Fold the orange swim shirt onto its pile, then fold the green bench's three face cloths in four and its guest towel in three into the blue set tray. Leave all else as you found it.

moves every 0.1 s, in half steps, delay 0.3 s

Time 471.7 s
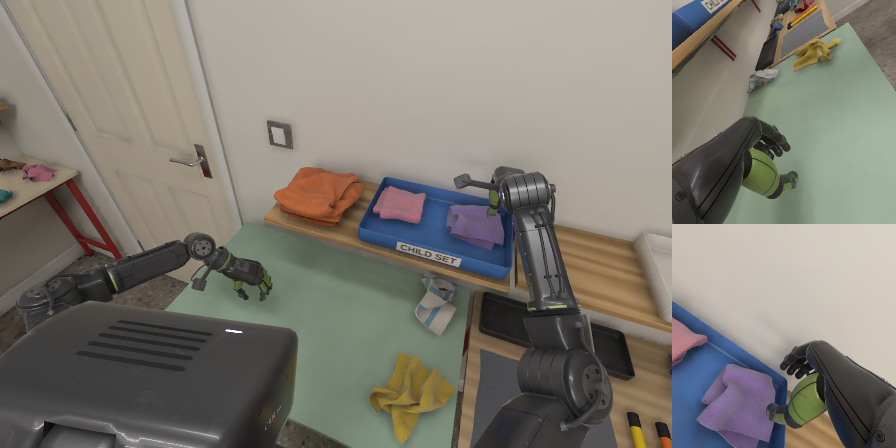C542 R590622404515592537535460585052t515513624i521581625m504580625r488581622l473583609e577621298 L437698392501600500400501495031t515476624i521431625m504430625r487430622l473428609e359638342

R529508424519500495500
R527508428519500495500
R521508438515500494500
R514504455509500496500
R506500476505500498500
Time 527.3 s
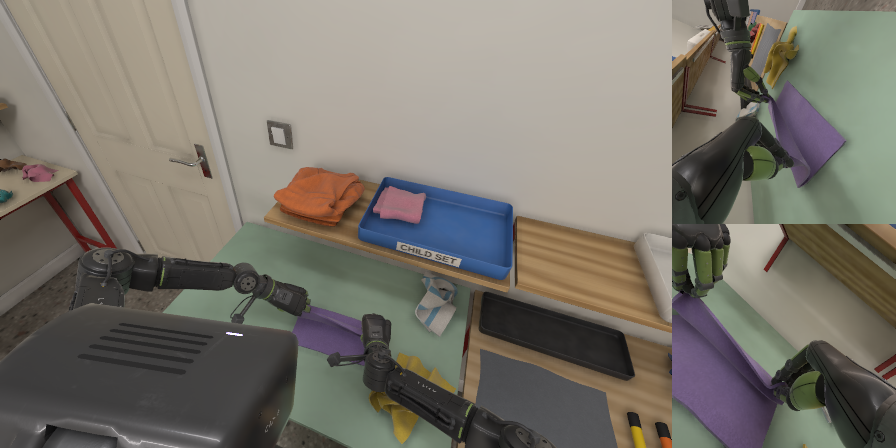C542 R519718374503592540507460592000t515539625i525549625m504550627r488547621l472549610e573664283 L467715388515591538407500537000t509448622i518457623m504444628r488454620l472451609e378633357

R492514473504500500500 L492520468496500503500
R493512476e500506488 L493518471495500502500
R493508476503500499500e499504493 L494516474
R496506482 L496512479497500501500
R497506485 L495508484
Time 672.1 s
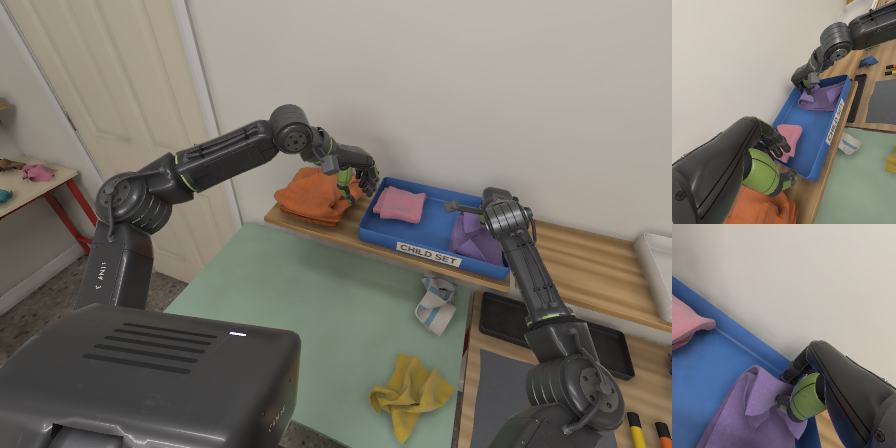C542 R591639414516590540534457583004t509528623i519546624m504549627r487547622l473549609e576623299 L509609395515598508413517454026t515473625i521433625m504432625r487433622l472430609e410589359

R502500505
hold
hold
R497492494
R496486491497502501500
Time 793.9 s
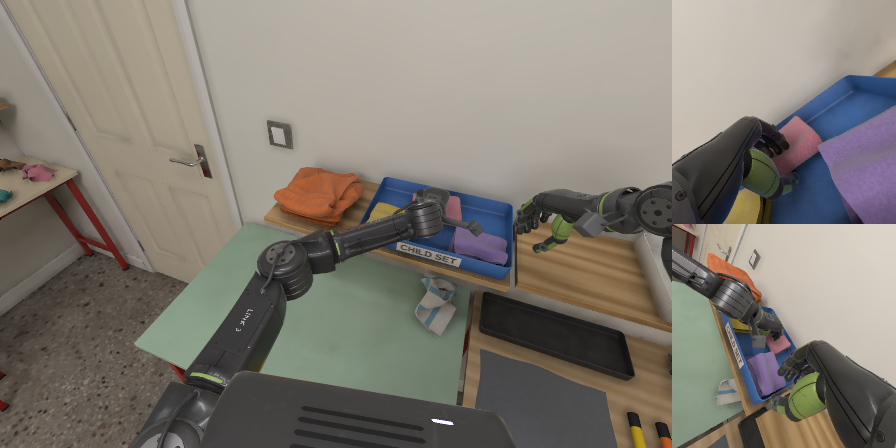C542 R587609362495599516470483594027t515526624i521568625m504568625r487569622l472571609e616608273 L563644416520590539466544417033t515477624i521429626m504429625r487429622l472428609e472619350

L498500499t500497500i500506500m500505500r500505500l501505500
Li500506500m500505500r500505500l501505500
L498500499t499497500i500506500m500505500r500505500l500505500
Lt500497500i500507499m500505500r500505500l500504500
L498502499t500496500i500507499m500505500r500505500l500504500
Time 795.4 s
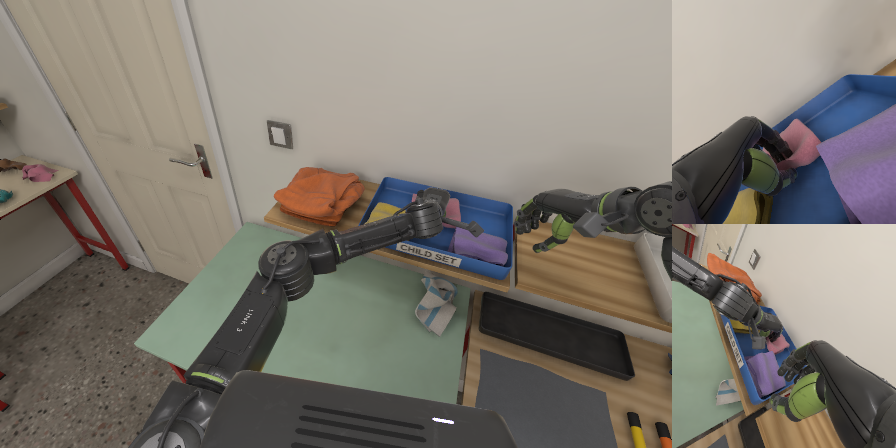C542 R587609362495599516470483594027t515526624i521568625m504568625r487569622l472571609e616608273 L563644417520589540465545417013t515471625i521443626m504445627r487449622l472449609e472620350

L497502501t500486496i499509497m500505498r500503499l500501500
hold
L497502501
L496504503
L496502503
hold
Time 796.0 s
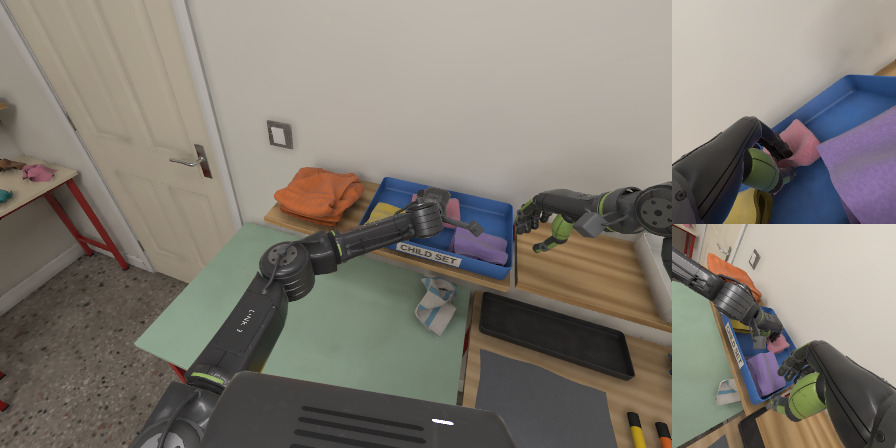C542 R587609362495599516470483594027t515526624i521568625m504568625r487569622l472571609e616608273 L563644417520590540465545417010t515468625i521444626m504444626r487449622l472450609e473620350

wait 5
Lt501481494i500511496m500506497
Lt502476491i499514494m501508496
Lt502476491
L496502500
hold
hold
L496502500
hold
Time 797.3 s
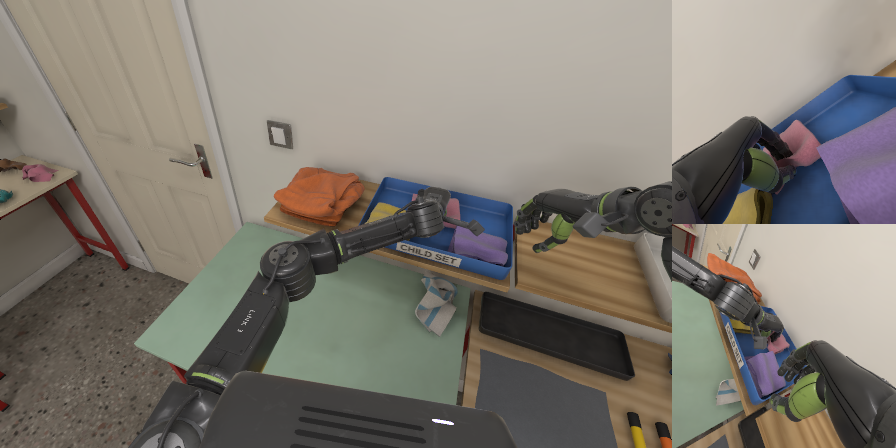C542 R587609362495599516470483594027t515526624i521568625m504568625r487569622l472571609e616608273 L564644417520589540465545417008t516466624i520444626m505444626r487449622l472450609e473620350

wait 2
L495496502
L495490504498498499500
L498484508
L500478509
L499472506r500502500
L500466504500498500500
L498464503
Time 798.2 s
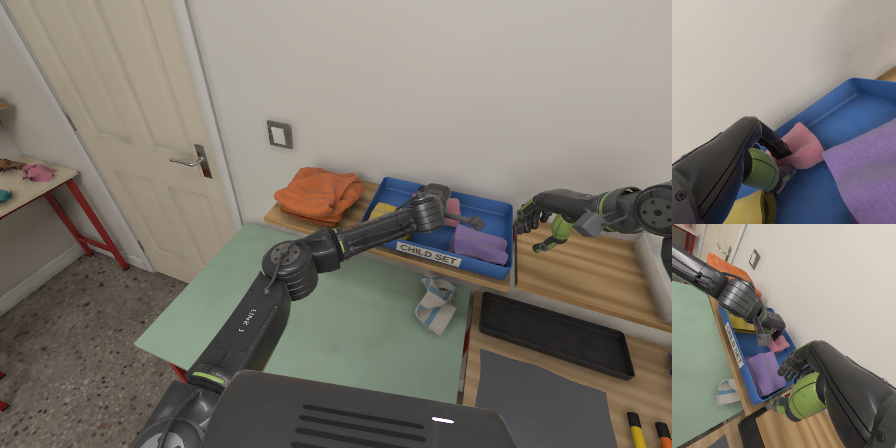C542 R587609362495599516470483594027t515526624i521568625m504568625r487569622l472571609e616608273 L564641419520590539466544417007t515466624i520444626m505445626r487450622l472450609e475618349

L499464502500500500500
L496464503
L496464503
L496466503
L498466499
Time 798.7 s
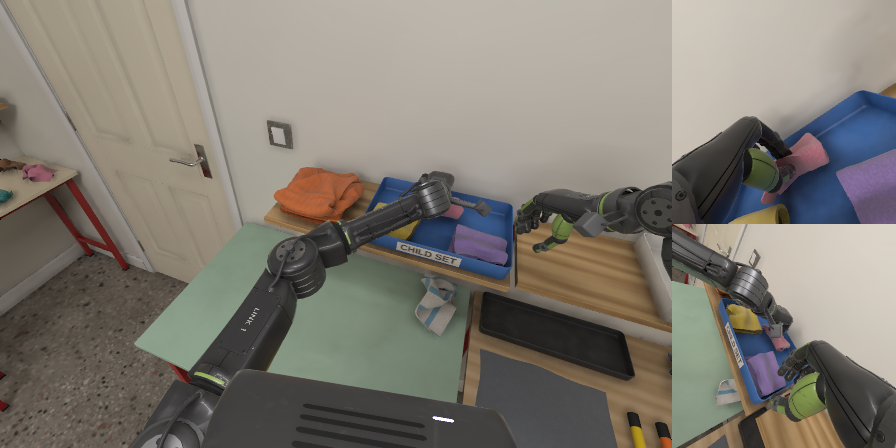C542 R587609362495599516470483594027t515526624i521568625m504568625r487569622l472571609e616608273 L564632421520590539466544416007t515466624i520444626m505445626r487451622l472450609e478614347

L498464499497500501500
L497464498
L497464498e519472486
L495466497497500501500e519470483
L495466497e524476481
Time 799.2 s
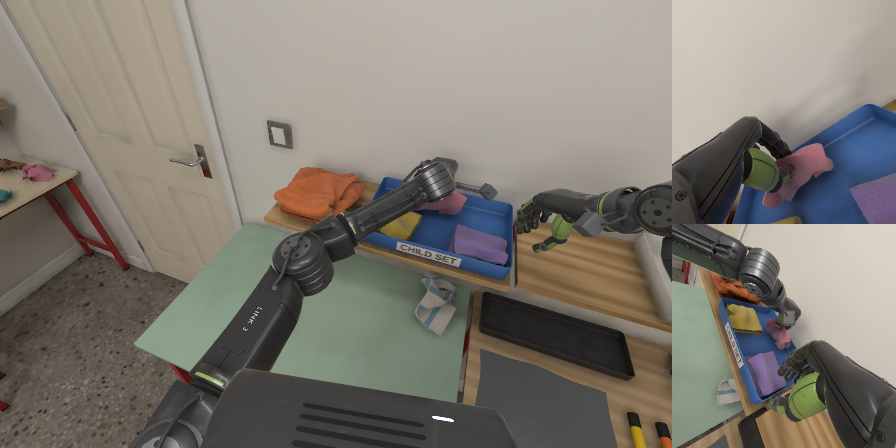C542 R587609362495599516470483594027t515526624i521568625m504568625r487569622l472571609e616608273 L565624421519591538466542416007t515466624i520444626m505445626r487451622l472450609e482609345

L495470497e522484485
L495478497
L496484495
hold
L495496497
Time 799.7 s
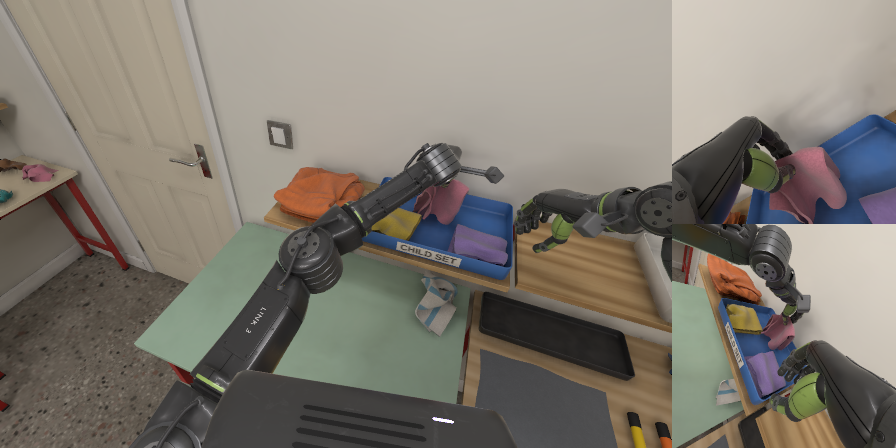C542 R587609362495599516470483594027t515526624i521568625m504568625r487569622l472571609e616608273 L565616422518591537466541415007t515466624i520444626m505445626r487451622l472450609e485603341

hold
L495498497498500499500
hold
hold
hold
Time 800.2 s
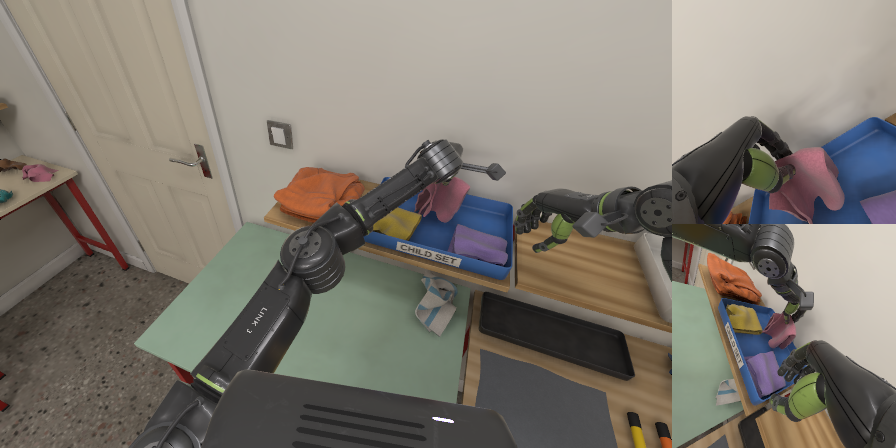C542 R587609362495599516470483594027t515526624i521568625m504568625r487569622l472571609e616608273 L565615422519591536466540415007t515466624i520444626m505445626r487451622l472450609e486602341

hold
hold
hold
hold
hold
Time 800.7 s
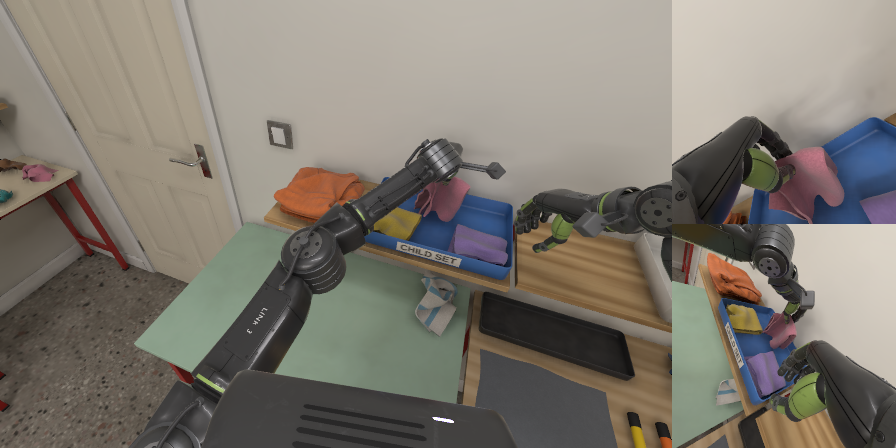C542 R587609362495599516470483594027t515526624i521568625m504568625r487569622l472571609e616608273 L565615422519591536466540415007t515466624i520444626m505445626r487451622l472450609e486602341

hold
hold
hold
hold
hold
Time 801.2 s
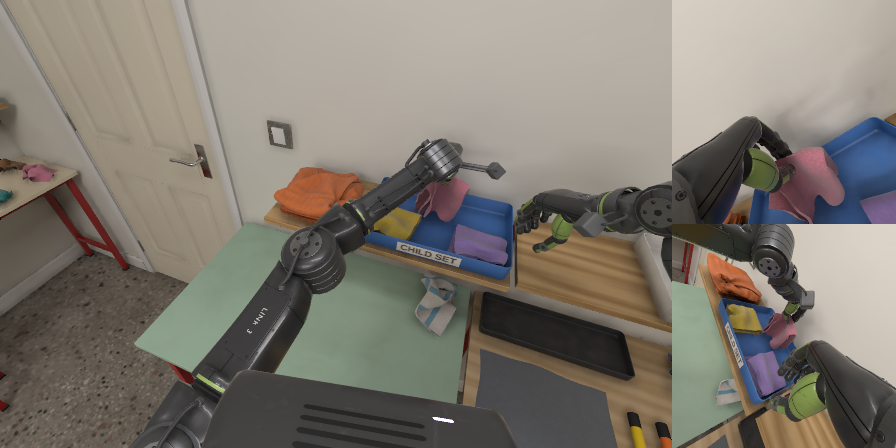C542 R587609362495599516470483594027t515526624i521568625m504568625r487569622l472571609e616608273 L565615422519591536466540415007t515466624i520444626m505445626r487451622l472450609e486602341

hold
hold
hold
hold
hold
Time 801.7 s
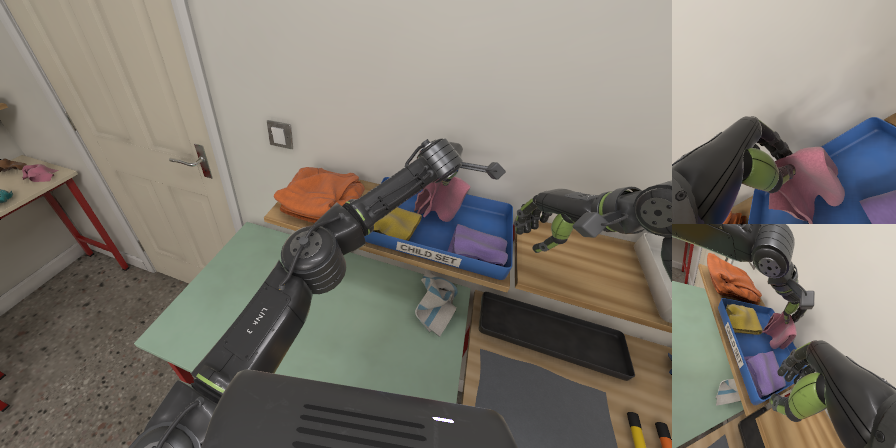C542 R587609362495599516470483594027t515526624i521568625m504568625r487569622l472571609e616608273 L565615422519591536466540415007t515466624i520444626m505445626r487451622l472450609e486602341

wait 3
Lr501496500l500496500
hold
Lr501496500l498492502
Lr501496500l498492502
Lr501496500l498492502
Lr501496500l499492501
Lr500496500l499492501
Lr500496500l499491500
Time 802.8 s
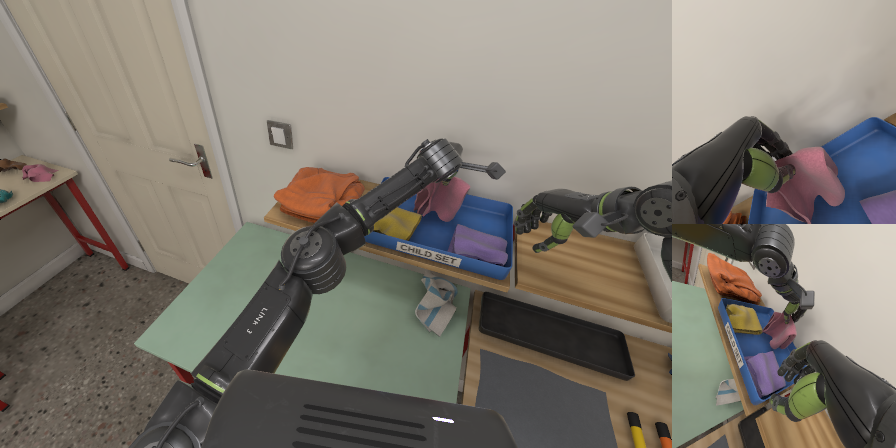C542 R587609362495599516470483594027t515526624i521568625m504568625r487569622l472571609e616608273 L565615422519591536466540415007t515466624i520444626m505445626r489443622l470438611e486602341

Lr500496499l500491500
Lr500496499l500491500
Lr500496499l500491499
Lr499494500l501491499
Lr499494501l501492498
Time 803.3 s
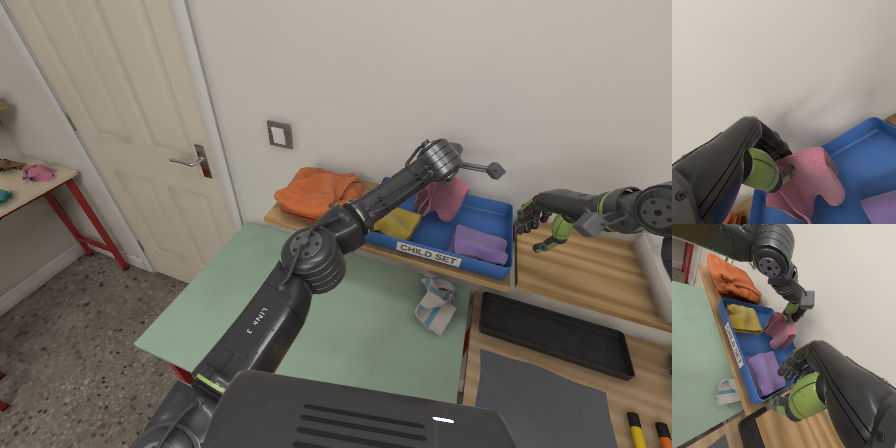C542 R587609362495599516470483594027t515526624i521568625m504568625r487569622l472571609e616608273 L565615422519591536466540415007t515466624i520444626m505445626r489438621l469425612e486602341

L496498500505500498500r499493501l502494499
L496498503509500496500r500493500l503495499
L497500505513502493500r500494500
L498500508517502491500r500494500l502498499
L497500510518502489500r500493500
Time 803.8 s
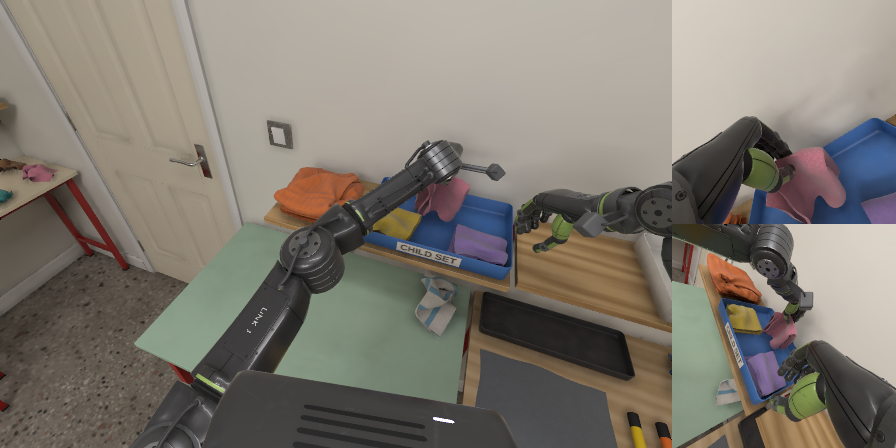C542 R587609362494599516470483594027t515526624i521568625m504568625r487569622l472571609e616608273 L565615423520589540467545417007t515466624i520444626m505445626r488427622l472412610e484603342

L498502508518502489500r500493500l500497499
L499506506519502490500r500494500l499497499
L498510503519502490500
L498512503518504489500l499497499
L497512505518504489500l499497499
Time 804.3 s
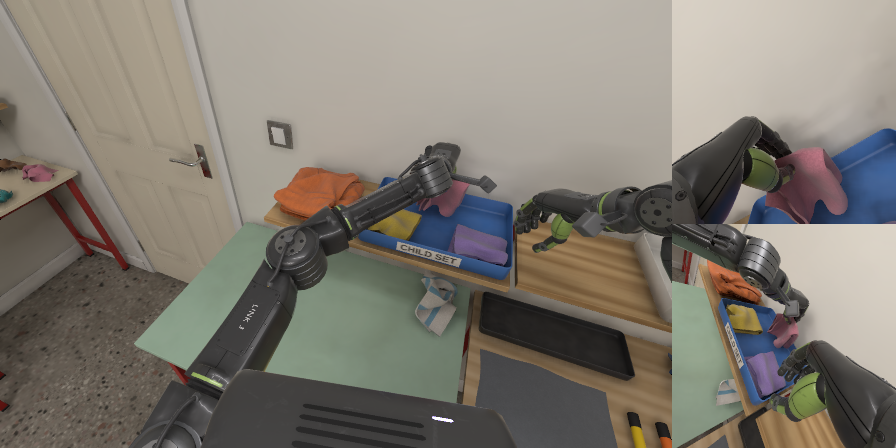C542 R587609362495599516470483594027t515526624i521568625m504568625r487569622l472571609e616608273 L566616426528580552469559425006t515465624i520444626m505444626r488418622l473412609e477607346

L495510504514502492500
L497506501510502494500l499497499e498508503
L497502501506500497500
hold
hold
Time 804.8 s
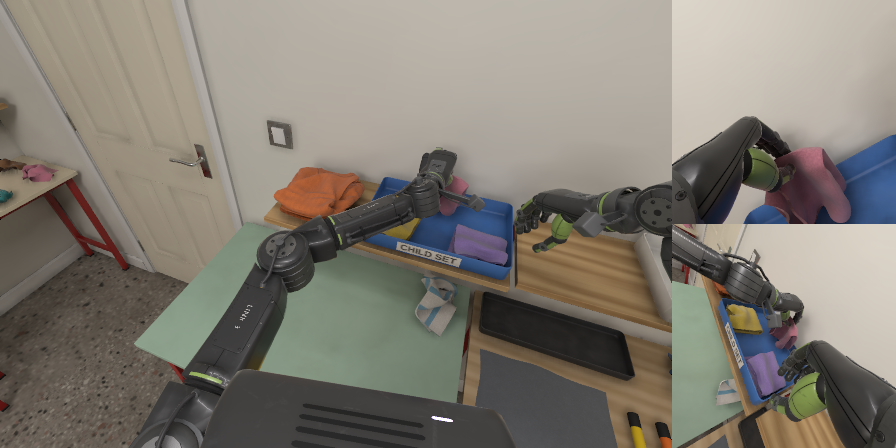C542 R587609362495599516470483594027t515526624i521568625m504568625r487569622l472571609e616608273 L566619427536570561473571435006t516464623i520443626m505444626r488417622l473412609e472612349

hold
hold
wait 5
L496500500503500499500
L497502501504500497500
L499506506507500495500
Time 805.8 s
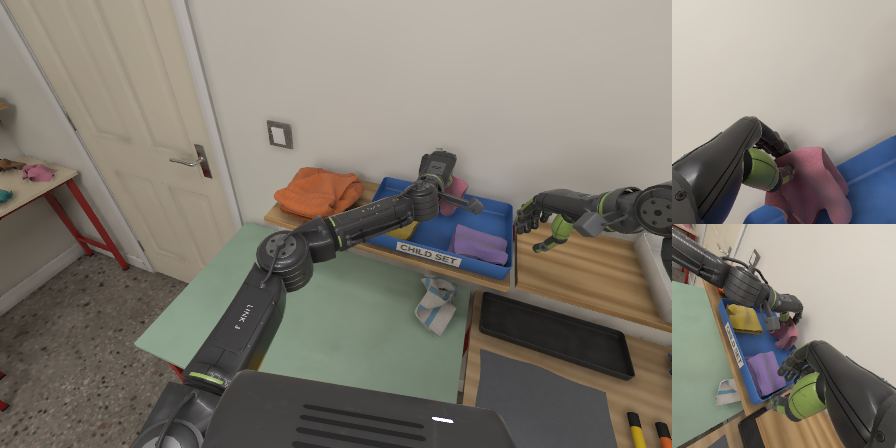C542 R587609362495599516470483594027t515526624i521568625m504568625r487569622l472571609e616608273 L567619428536569562473572436006t516464623i520443626m505444626r488417622l472410609e472612349

L501506510510500494500
L500510512510500494500
L502512508509502496500
L497512501508500498500
L493510492
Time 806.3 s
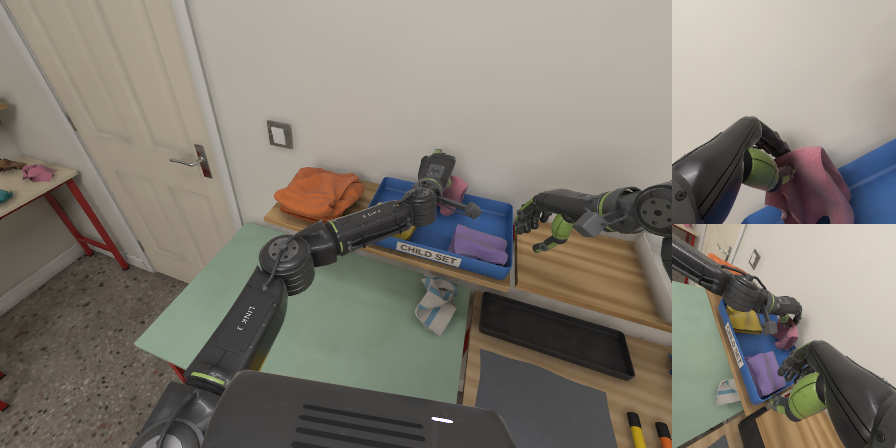C542 R587609362495599516470483594027t515526624i521568625m504568625r487569622l472571609e616608273 L568621430539564567476577440006t516464623i520443626m505444626r488417622l472410609e473616349

L492510486501500498500
L491510483
L491510483
L489508482499500502500
L490506481496498503500
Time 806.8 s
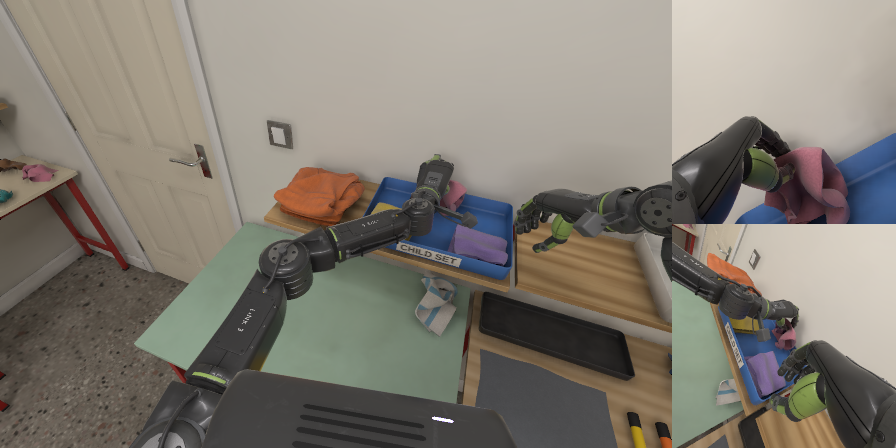C542 R587609362495599516470483594027t515526624i521568625m504568625r487569622l472571609e616608273 L567625428540561568477579443006t516464623i520443626m505444626r488417622l472410609e471619350

L490504481
L492504482497500501500
L490504485
L493502487499500502500
L493500492499498502500
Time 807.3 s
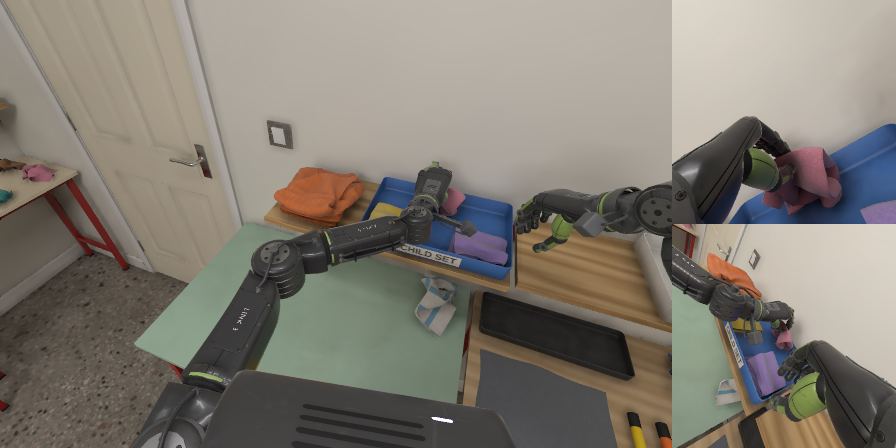C542 R587609362494599516470483594027t515526624i521568625m504568625r487569622l472571609e616608273 L565627424538563568476577441006t516464623i520443626m505444626r488417622l472410609e467620351

L497498494
hold
hold
hold
hold
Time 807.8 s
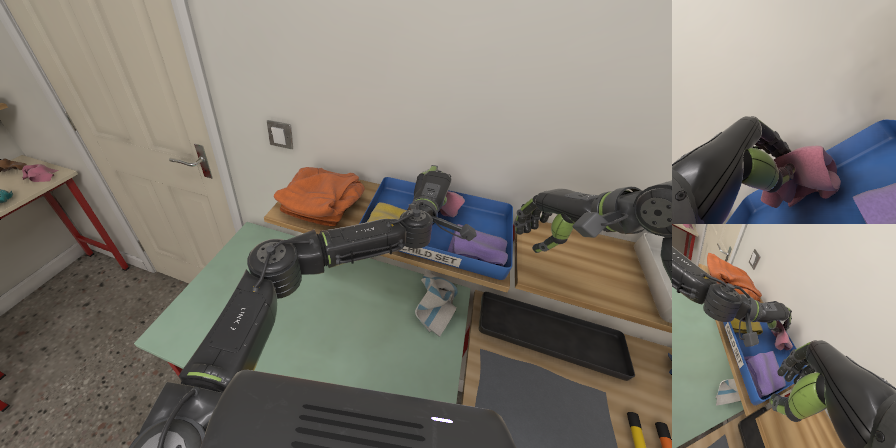C542 R587609362495599516470483594027t515526624i521568625m504568625r487569622l472571609e616608273 L565628422537564567476577441006t516464623i520443626m505444626r488417622l472410609e466620352

L496498500
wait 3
L496496495
L494494490
L493492484499500502500
L492490482496498503500
L490488481e497484501
L490490476496500503500
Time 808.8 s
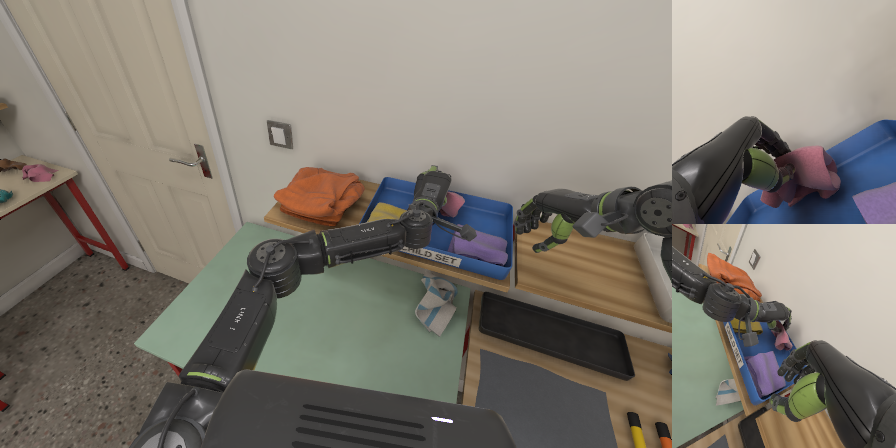C542 R587609362494599516470483594027t515526624i521568625m504568625r487569622l472571609e616608273 L564628421537564567475576440006t516464623i520443626m505444626r488417622l472410609e465620352

L490492476496500503500
L490494476496498503500
L489496478496498503500
L490496476496500503500
L489496475496500503500
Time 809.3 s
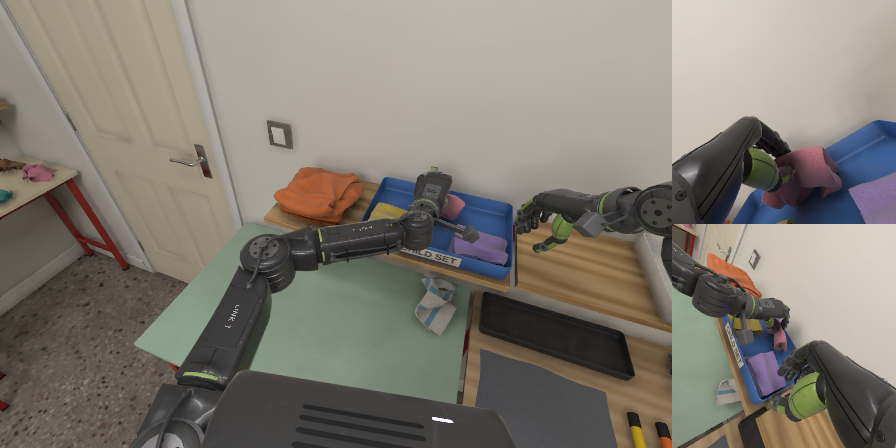C542 R587609362495599516470483594027t515526624i521568625m504568625r487569622l472571609e616608273 L562626415534567565474574438006t516464623i520443626m505444626r488417622l472410609e463617352

L489496475496498503500
L489496478496498503500
L493496480496500503500
L493498484496500503500
L495498488497500501500
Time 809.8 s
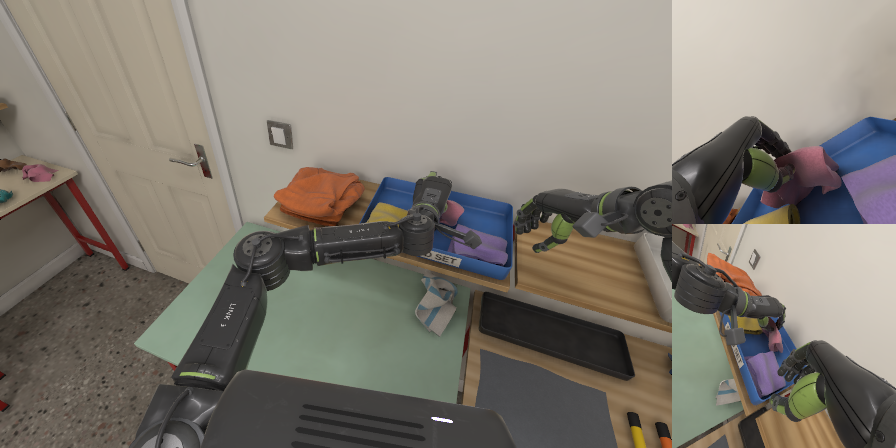C542 R587609362494599516470483594027t515526624i521568625m504568625r487569622l472571609e616608273 L560626409532570563473571435006t515464623i520443626m505444626r488417622l472410609e461616353

hold
hold
hold
hold
L497492501497500501500
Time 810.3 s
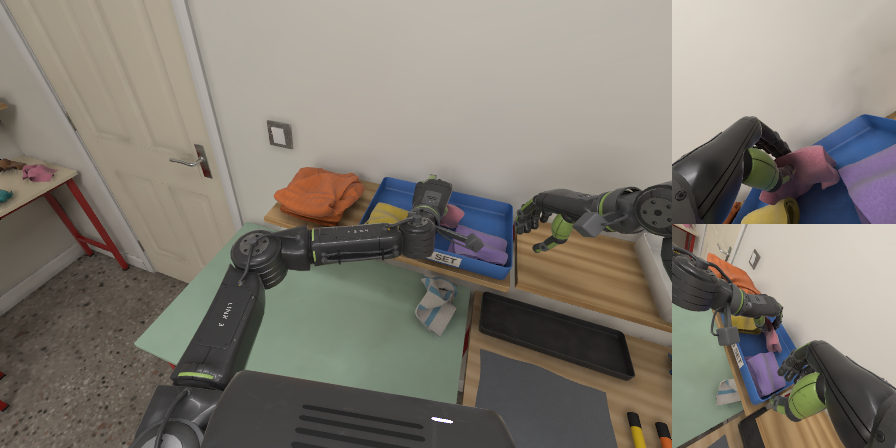C542 R587609362495599516470483594027t515526624i521568625m504568625r487569622l472571609e616608273 L559626407531572562472569434006t515465624i520443626m505444626r488417622l472410609e460615353

L497486505495500502500
L499480511492500502500
L501476514488500505500e516474495
L502470517485498506500e524470493
L502466517486498504500e525470491
L500470509485500506500
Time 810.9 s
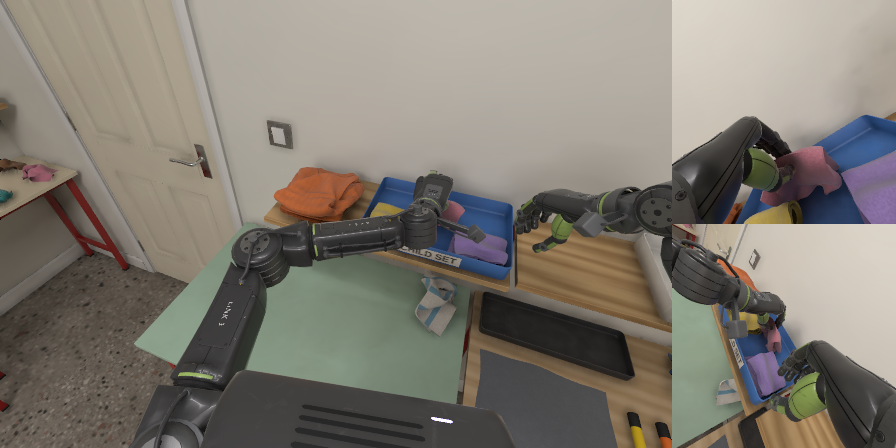C542 R587609362495599516470483594027t515526624i521568625m504568625r487569622l472571609e616608273 L560623409529577557471564429007t515465624i520443626m505444626r488417622l472410609e462612352

L495462502483500506500
L493460496483500506500
L493462496483500506500
L491468491483502506500
L490474485483500506500
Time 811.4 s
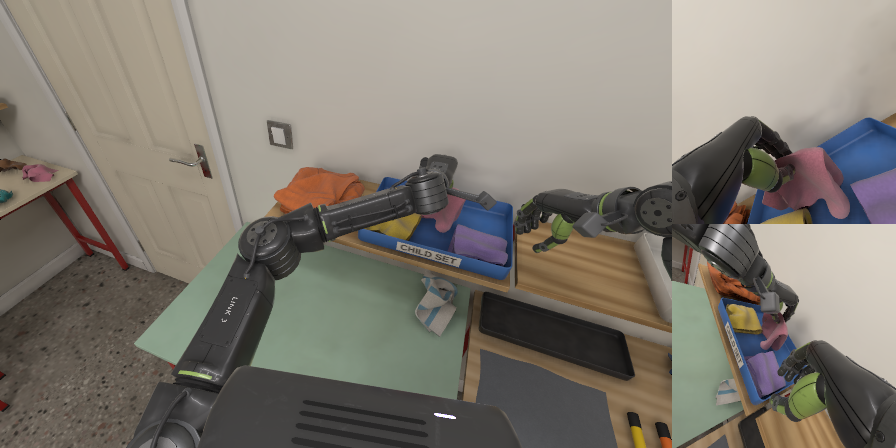C542 R587609362495599516470483594027t515526624i521568625m504568625r487569622l472571609e616608273 L560614412524586545468551420007t515465624i520444626m505444626r488417622l472410609e467604349

L488482477483500506500
L483490472483500506500
L483492470483500506500
L483492470483500506500
L485498469483500506500
